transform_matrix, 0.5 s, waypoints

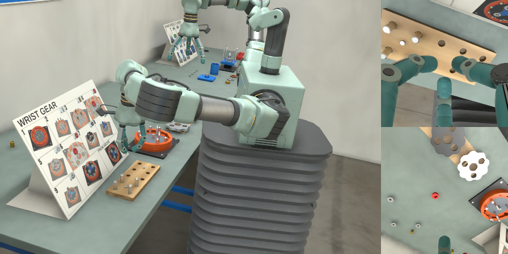R 311 -419 295, 0 0 -100, 0 100 0, 142, tips 0 -82 147, 71 41 147, -71 41 147. L 449 152 115, 0 -1 -100, 60 -80 1, 20, tips 0 18 146, 16 -9 146, -16 -9 146. Base. Camera 262 1250 676, 0 -92 -39, -99 -4 11
right matrix: -1.000 0.000 -0.002 0.311 0.000 1.000 0.003 -0.419 0.002 0.003 -1.000 0.295; gripper: 0.142; thumb: 0.000 -0.082 0.147; index: 0.071 0.041 0.147; middle: -0.071 0.041 0.147
left matrix: 0.801 0.598 0.003 0.449 0.598 -0.801 -0.005 0.152 -0.001 0.006 -1.000 0.115; gripper: 0.020; thumb: 0.000 0.018 0.146; index: 0.016 -0.009 0.146; middle: -0.016 -0.009 0.146
base: 0.000 0.000 0.000

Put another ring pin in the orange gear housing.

left matrix: 0.837 0.546 -0.002 0.455 0.546 -0.837 0.006 0.200 0.002 -0.006 -1.000 0.051; thumb: 0.000 0.017 0.146; index: 0.015 -0.008 0.146
